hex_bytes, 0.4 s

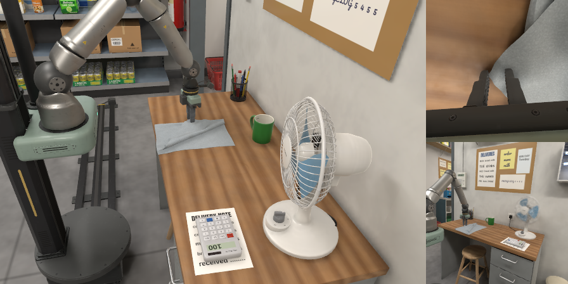R -69 696 1232, 0 100 0, 45 0 -89, 22. Base. Camera 709, 2 55 83, 100 -4 0

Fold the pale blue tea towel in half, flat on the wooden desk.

7FD85780580A7F4808EF6800800800
